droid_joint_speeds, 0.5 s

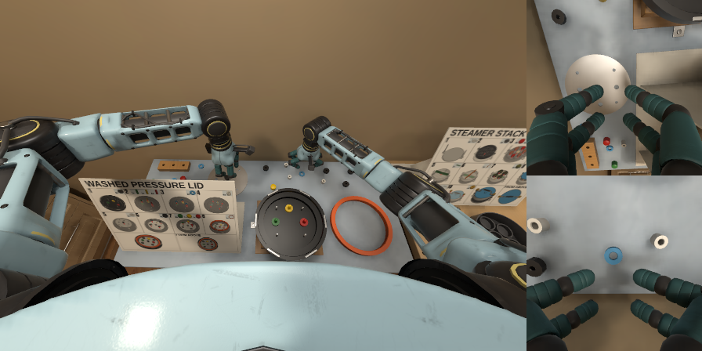R joints 46 25 -59 70 50 -82 -53, 531 -172 43, 3 0 -100, 2 100 0, 34, tips 19 -25 110, 19 25 110, -19 25 109, -19 -25 109. L joints 80 38 -95 106 79 -81 63, 436 114 167, 0 -1 -100, -99 10 0, 22, tips 19 19 131, 19 -19 131, -19 -19 131, -19 18 131. Torso joints 856. Base. Head 0 60. Camera 121 0 679, 49 0 -87, 0 -100 0

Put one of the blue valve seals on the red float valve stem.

[0.00, 0.00, 0.00, 0.00, 0.00, 0.00, 0.00, 0.69, 0.000, 0.000, 0.000, 0.000, 0.000, 0.000, 0.000, 0.000, 0.000, 0.000, 0.000, 0.000, -0.05, 0.17, 0.01, -0.09, -0.01, 0.06, -0.26, 0.80, 0.000, 0.000, 0.000, 0.000, 0.000, 0.000, 0.000, 0.000, 0.000, 0.000, 0.000, 0.000, 0.000, 0.000, 0.000, 0.000, 0.00, 0.00]
